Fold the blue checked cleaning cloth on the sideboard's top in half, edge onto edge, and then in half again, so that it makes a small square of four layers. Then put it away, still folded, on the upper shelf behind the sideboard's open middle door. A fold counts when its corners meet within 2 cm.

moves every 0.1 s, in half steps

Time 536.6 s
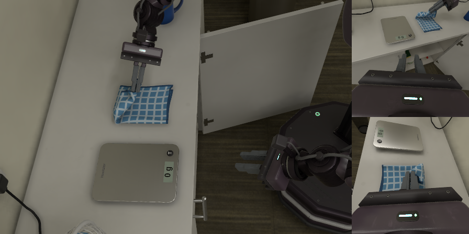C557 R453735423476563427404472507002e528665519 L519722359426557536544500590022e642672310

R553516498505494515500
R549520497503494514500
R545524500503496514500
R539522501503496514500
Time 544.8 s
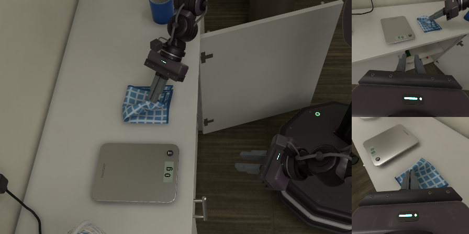C557 R463738417453564439420500561002e530664521 L519722359426557536544500590022e642672310

R517498487502532501500
R518502486503534502500
R518504486505532503500
R518506483512530507500
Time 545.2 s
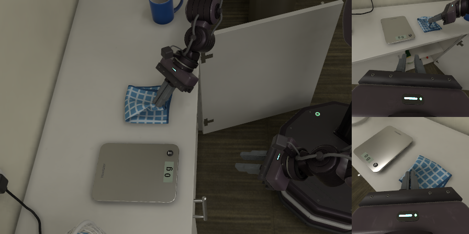C557 R467739414439565454438496578002e527667518 L519722359426557536544500590022e642672310

R519510481517526511500
R516514482521522511500e457530436
R514520485523520512500
R511520486521516511500
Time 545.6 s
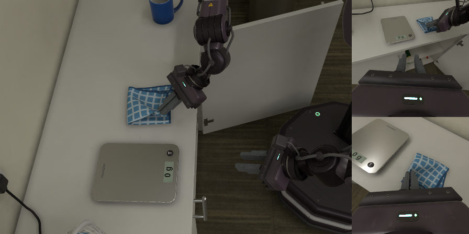C557 R470743410428565475452479585002e518673506 L519722359426557536544500590022e642672310

R509522489521512508518
R506512494
R504502498504502500500
hold
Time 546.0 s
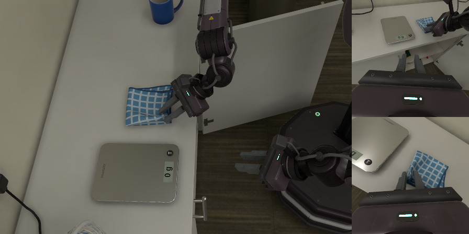C557 R470745408425564483456471585020e515678497 L519722359426557536544500590022e642672310

hold
hold
R502496501
R503480502494502499500
R506464506486502496503
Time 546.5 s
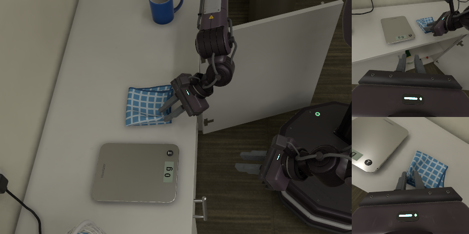C557 R471744409426565482456473586020e515677498 L519722359426557536544500590022e642672310

R516460517480498495500
R528464531477494495500
R540474546475488494500
R545480552478484493500
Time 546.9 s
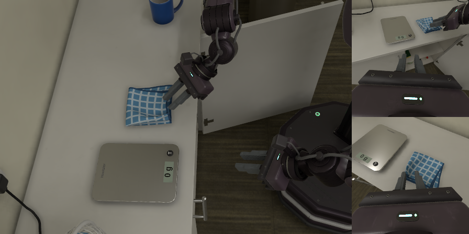C557 R476737415430564469452489587023e524669514 L519722359426557536544500590022e642672310

R539484543482486496500
R529488530485490498500
R517494515492494497500 L501500498
hold
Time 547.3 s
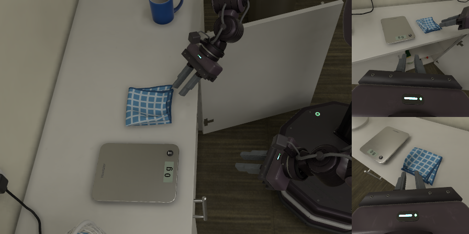C557 R482735422435562457445500583023e535661525 L520722359426557536544500590022e642672310

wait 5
R502498501
hold
hold
hold
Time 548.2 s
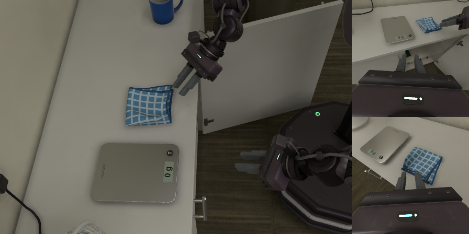C557 R482735422435562457445500583023e535661526 L519722359426557536544500590022e642672310

R491500488499500502504 L493504512497502501500
R479504473499502502513 L481510523496506502494
R464508459 L467520538495512504500
R457510452500504500519 L457524551492516505489
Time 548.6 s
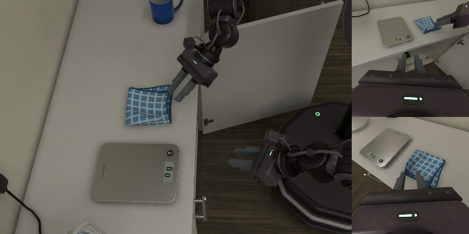C557 R477736417434561457445500584036e530665521 L515725364427557538549503587022e636673312

R463514458 L450528561491518506500
R472514469501502503500 L447530566490518508500
R484516481 L446530568490518508497
R492518490 L444530567490520508490
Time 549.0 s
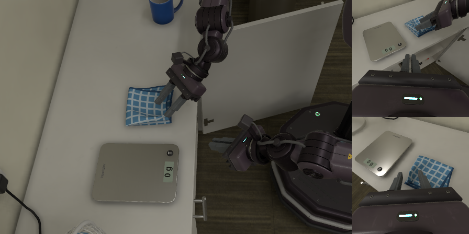C557 R470740409433561458447500585042e523671514 L503731378431557544560512579005e620676319

R496522495 L450530561491518506500
R498522496 L457524553494514506500
R498522499500500500500 L468518539494512506500
R500520500 L480510525495508504500
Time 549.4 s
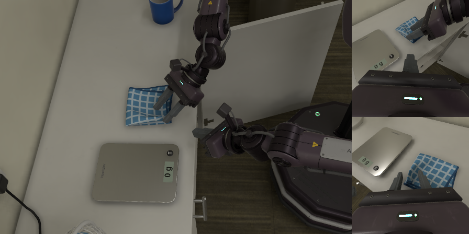C557 R469745409433561458447500585042e522673512 L492738390434556549569519570000e607679329

L491502511
R503502499
L503498499
R503498499500500500460
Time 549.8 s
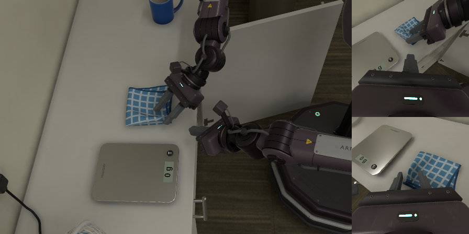C557 R468747409433561458447499585042e522673511 L491738391434556550569520569000e606679331

R502496501500500500460
R502496501500500500460
R503498499
R503498499500500500473
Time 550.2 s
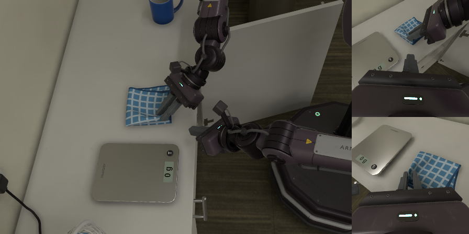C557 R468747409433561458447500585005e522673511 L491738391434556550569520569000e606679331

hold
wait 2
R503496499 L502498501
R503490502500492500500 L495502508
R503484507500482500500 L488506516
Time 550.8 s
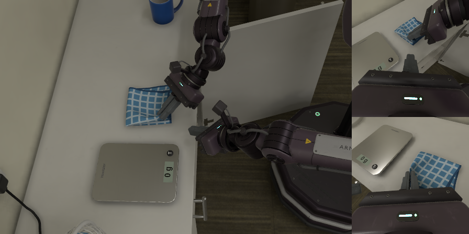C557 R469746409434562457445500584003e522673512 L490739392434556550569520569000e605679331

R503482511501478498500 L482508522
R505482510501478498500 L481510523
R506484509501476498500 L481510523
R505488508503476499500 L480510521
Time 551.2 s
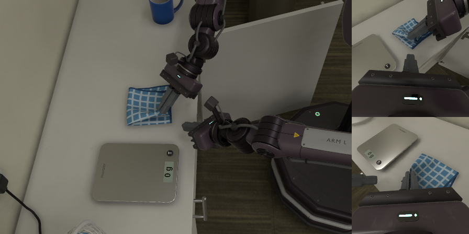C557 R469743411443563447432500573003e526668517 L485741397434557550569520569000e600681337

R504490509503478499500 L483508520
R505492508501480498500 L487506518
R504494505
L499498502
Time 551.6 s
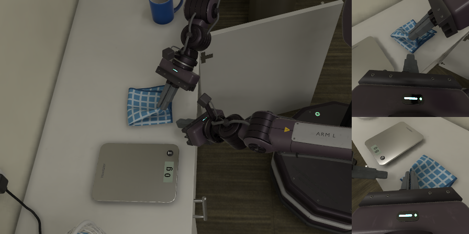C557 R469741413451564440423500563003e528666520 L482743401434557550569520569000e597682342

hold
hold
hold
hold
L494502510503498499500
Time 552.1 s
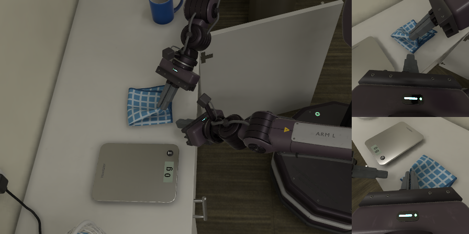C557 R469741412451564441423500563003e528666520 L482743400434556550569520569000e597682342

L484506518506496499500
L477510526507494497500
L472510525508492495500
L475510525506492494500
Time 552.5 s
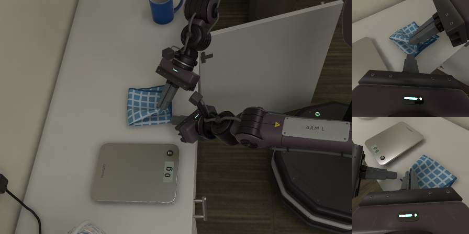C557 R469741413451564441423500563003e528666520 L476745405434556550567515573000e593684350

L481512519505494496500
L490512513
L494512506
L497514505
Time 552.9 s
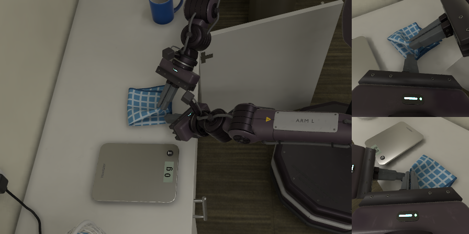C557 R469741412451564441423500563003e528666520 L473748408433556549565512575000e590686357

L500514504
L501506503
hold
hold
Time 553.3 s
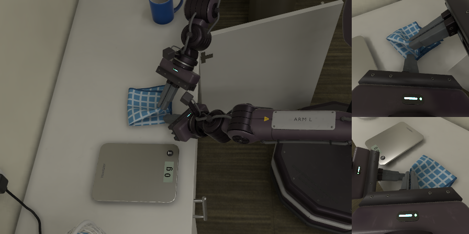C557 R470741412451564441423500563003e528666520 L472749409433555549565512575000e590687359

R508500505500496500500
R514502508501492498500
R517500511501492498500
R517500511500494500500
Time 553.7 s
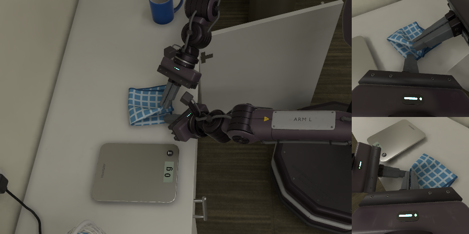C557 R472742414454564439420500560003e530665521 L472750409433555550565512575000e590687359

R519500512500494500500
R515500510500494500500
R510498506
hold
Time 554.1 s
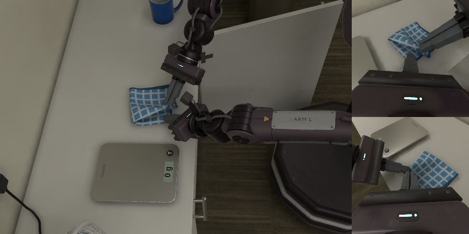C557 R475742416456564437418500557003e532663523 L472749409433555550565512575000e590687359

hold
R501498498
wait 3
R501498498
hold
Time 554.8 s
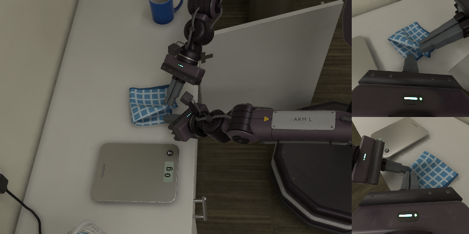C557 R474742416456564437418500557003e531663523 L472750409433555550565512575000e590687359

hold
hold
L511490493
L521474485499498497510
R501496498502502501500 L532462471502494497506
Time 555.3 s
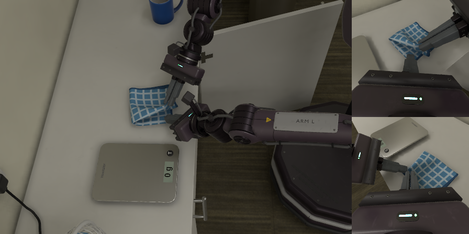C557 R474742416456564437418500557003e531664523 L474747408433556549565511575000e591685354

R502496497502506501500 L544460459502492497508
R503500492504514500500 L558456444505488496500
R500504488506520501500 L568454436509486494500
R500506486508522503500 L570454428510484492508
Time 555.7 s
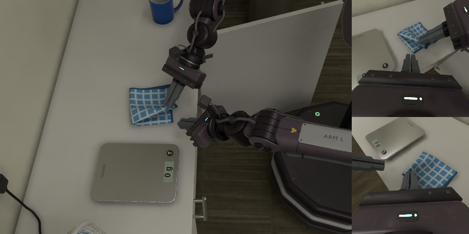C557 R474742414450566444424498565003e529665521 L485738396431557545558506581002e602682336

R498506487509522501500 L570456428507484493511
R499506490509522501500 L572462427506488494500
R497506493510524504500 L573466425504492498504
R499506494510524504500e472518459 L574470423501494498500
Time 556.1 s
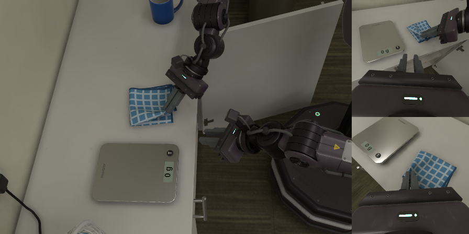C557 R473744412441569458436492577003e524670515 L501730380429558540550500587017e619679321

R500506493511522502500 L574472423500494500504
R499506494511522502500 L570474426500494500500
R500508496510522504500 L563478433500494500500
R500506496510520504500 L548482450500496500500
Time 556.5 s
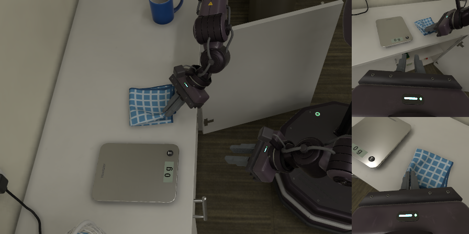C557 R473746411434570473450486585003e518674505 L516724364427558536545501589021e637676312

R499504497510518504526 L533488466500498500500
R499502497506512501500 L515494483500498500500
L506498494
hold
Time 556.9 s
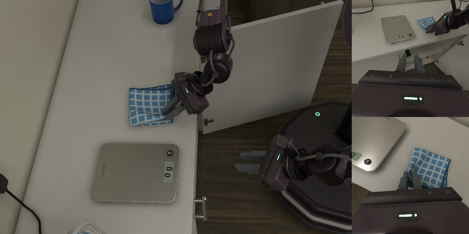C557 R472747410431570482458481589020e515677499 L520723359426558535544500590021e642675310

hold
hold
R503496499497502501500
R503490495489508503500
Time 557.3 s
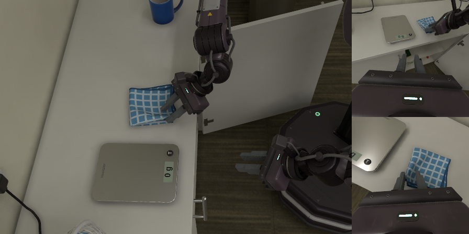C557 R472747410431570482458482589029e515677499 L520723359426558535544500590021e642675310

R504482490482514503500
R505484484477520502500
R507494478477522502500
R507506478485518502500
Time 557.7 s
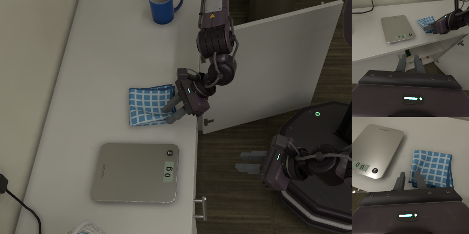C557 R473745407427566481471496596029e515679497 L520723359426558535544501590021e642675310

R504512482490510501500
R503512488494504501500
R503514492499502502500 L503498502
R503516495
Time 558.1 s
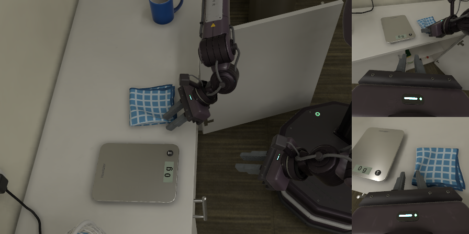C557 R473748403426564482476500597029e514682493 L520723359426558535544501590021e642675311

R502514497
R503506499
R503498499
R502486501
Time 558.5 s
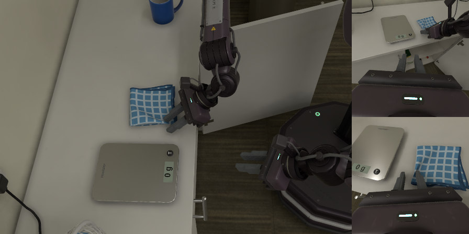C557 R473749403425564482476500597029e514682493 L520723359426558535544500590021e642675310

R501472503500500500509
R495458508499504502500
R487452513500506504516
R486458515500506504500
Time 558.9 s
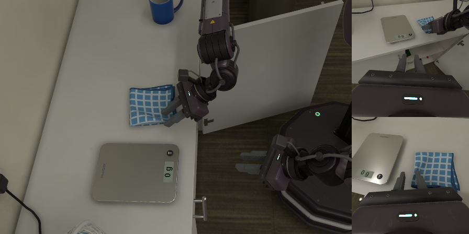C557 R471742405424563483478500598029e514681494 L520723359426558535544500590021e642675310

R488468511498506503500
R493482507
R498492503501502503500
hold
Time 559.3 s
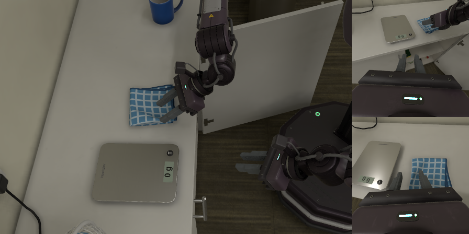C557 R469738406423562485481500598045e514681494 L520723359426558535544500590021e642675310

hold
hold
hold
R504500505500494500496 L492502514500504500500
R504500509501488498489 L479508527499506502494
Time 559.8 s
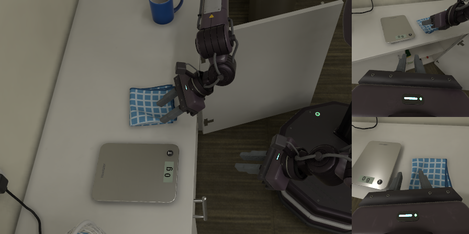C557 R470738407423561484480499598045e515680495 L519723360427558536545500589021e641675311

R504500517501482498500 L463514545496510502500
R506502520499474497481 L450518558495514504489e431508523
R507502523499468497500 L442522567494516506500e422508531
R507500526500466500486 L439522571494516506488
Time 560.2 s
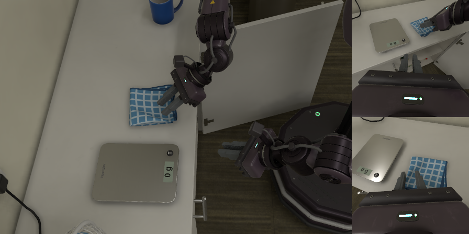C557 R470739411428563471463499593026e520673508 L508728372429557541553505585010e627677316

R509500527500466500500 L438524572494516506500
R509502527498466499493 L438524572496516507495
R509502527499466497500 L443522568497514505500
R509502527501466498491 L448522562495512504500
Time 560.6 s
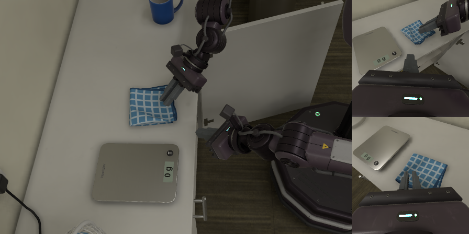C557 R472740417438564454441500580009e529666520 L494733388432556548563510577000e610679327

R509502524500470500500 L453522553
R508504521500474500500 L457520546
R507504516500480500500 L459520543
R506506513500486500500 L459520543
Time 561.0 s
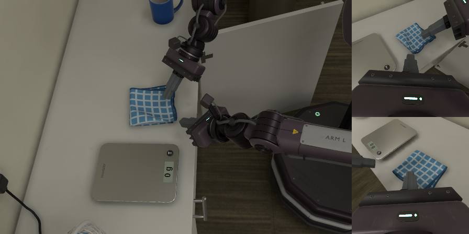C557 R473741421448564443426500567000e534661525 L483738399433556549565511575000e599682339

R504512512500488500500 L461520544
R503516514500490500500 L465520542
R503518511500490500500 L472518530
R503518507500492500500 L484520518
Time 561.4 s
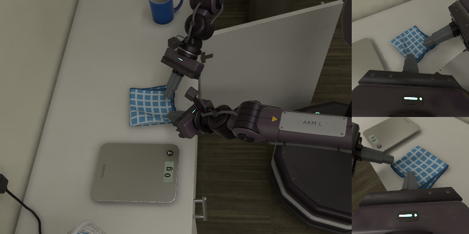C557 R473744424454564439420500561000e535661525 L475743408433556549565511575000e592684352

R504516505 L494522510
R503514502 L498520503
R502514501 L499520502
R503512499 L501520503
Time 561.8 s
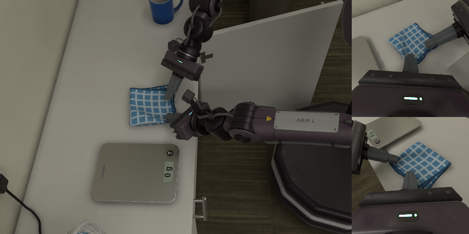C557 R473748425455564438419500559000e534661525 L473748409433556549565511575000e591686356

R503506499 L502512501
hold
hold
hold
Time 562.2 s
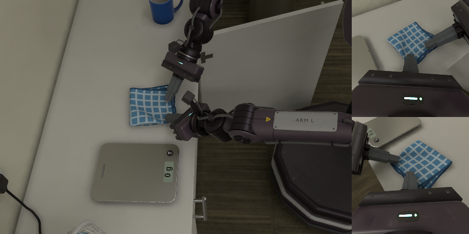C557 R473749425454564438420500559000e533662524 L473749409433555549565511575000e590687358

R504492498500502500500 L510488495
R505482496500506500500 L518472486499500497510
R505478492500508500500 L531460470502496497506
R506480490500510500500 L547456454505490496508
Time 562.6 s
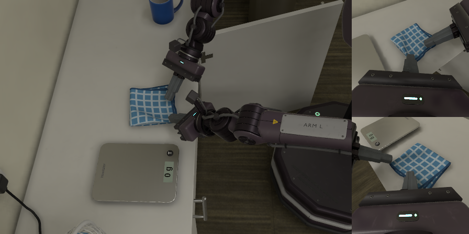C557 R474746424452564440422500563000e534661525 L478744405433557548563509577000e593685350

R510488485500518500500 L559454440506488494500
R510494480500526500500 L565456430507486493507
R511498479500530500500 L567458426509484494500
R509500478500532500500 L569458427509486494512
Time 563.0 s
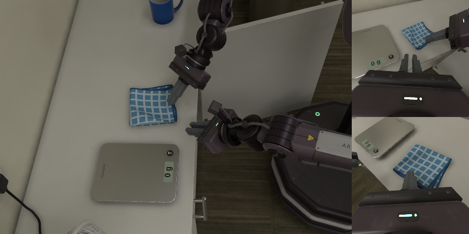C557 R476746419442565451436501577000e531664522 L492734389430557543554502584014e607682331

R510500476500532500500 L569464427505490496500
R511500479502530501500 L571470424502492497503
R511504483502526501500 L572472422501492498500
R508506486500520500500 L571472424500492500504
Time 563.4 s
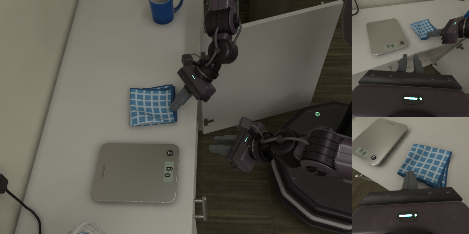C557 R477746415432565464454500589000e525670515 L507728373428558539548500588021e624679318

R505510492500510500500 L568474429500494500500
R503514495e487504483 L561476437500496500500
R504518498e490502486 L548482450500496500500
R502514497e495508490 L533490466
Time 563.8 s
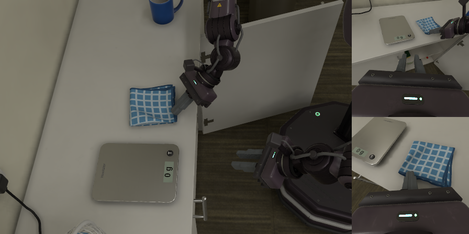C557 R478750413432565466456500590000e522672512 L518723360427558536545500590021e639676311

L517494484
R503504502
R501504506
R502504508
